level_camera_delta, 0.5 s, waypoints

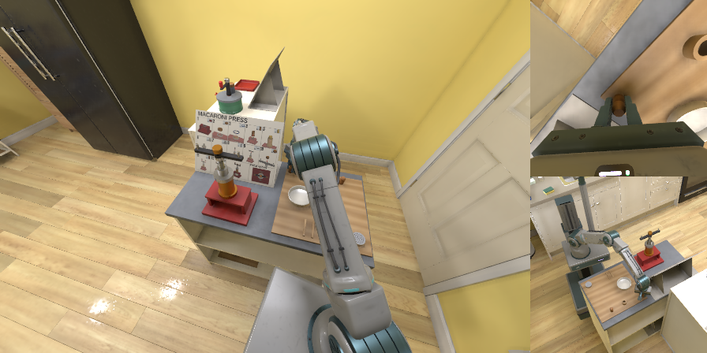R 132 631 629, -10 99 -7, 54 0 -84, 22. Camera 1464, 0 74 67, 100 0 0

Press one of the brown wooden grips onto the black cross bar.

R499414500500500500489
